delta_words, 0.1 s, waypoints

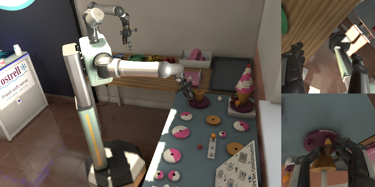R 284 1053 1491, 38 91 18, -35 -4 94, 23, tips 0 -21 145, 23 28 147, 0 20 147, -23 29 147. L -176 744 1873, 0 100 0, 29 0 -96, 126, tips 0 76 145, 23 -74 147, 0 -74 147, -23 -74 147. Base. Camera 1902, -5 55 83, 100 10 0

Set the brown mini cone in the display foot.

R right 0 tipaway 0t500499500i500499499m500499500r500500500 L right 0 tipaway 0 B500500500
